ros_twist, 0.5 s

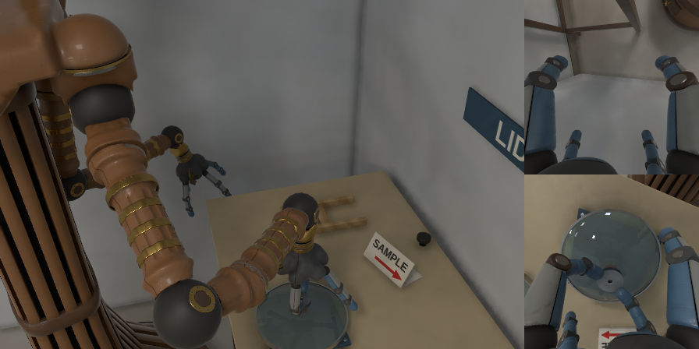R 414 -443 889, 1 1 -100, 72 70 1, 37, tips 0 -32 163, 116 0 177, 0 25 163, -129 0 171. L 503 346 702, 33 -10 -94, -85 -45 -25, 195, tips 0 110 179, 110 0 179, 0 -110 179, -110 0 179. Base. Camera -99 -1219 1911, 39 72 -57, 86 -50 -5

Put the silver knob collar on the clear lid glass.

right_twist: {linear: {x: -0.001, y: 0.001, z: -0.023}, angular: {x: 0.00, y: 0.00, z: 0.00}}
right_gripper: {position: 0.023}
right_thumb: {thumb_x: 0.000, thumb_y: 0.000, thumb_z: 0.000}
right_index: {index_x: 0.000, index_y: 0.000, index_z: 0.000}
right_middle: {middle_x: 0.000, middle_y: 0.000, middle_z: 0.000}
right_ring: {ring_x: 0.000, ring_y: 0.000, ring_z: 0.000}
left_twist: {linear: {x: 0.000, y: 0.000, z: 0.000}, angular: {x: 0.00, y: 0.00, z: 0.00}}
left_gripper: {position: 0.195}
left_thumb: {thumb_x: 0.000, thumb_y: 0.000, thumb_z: 0.000}
left_index: {index_x: 0.000, index_y: 0.000, index_z: 0.000}
left_middle: {middle_x: 0.000, middle_y: 0.000, middle_z: 0.000}
left_ring: {ring_x: 0.000, ring_y: 0.000, ring_z: 0.000}
cmd_vel: {linear: {x: 0.000, y: 0.000}, angular: {z: 0.000}}
